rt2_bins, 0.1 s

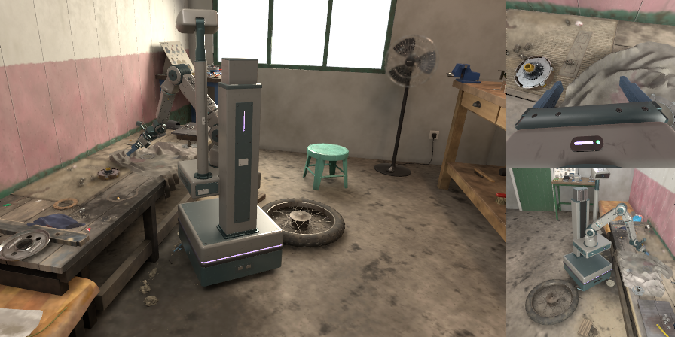R 483 417 98, 25 73 -64, 95 -32 2, 110. Base. Camera -1602 586 750, 85 -39 -35, -40 -91 3

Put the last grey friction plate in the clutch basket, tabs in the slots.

0 142 115 126 127 129 124 1 128 128 128
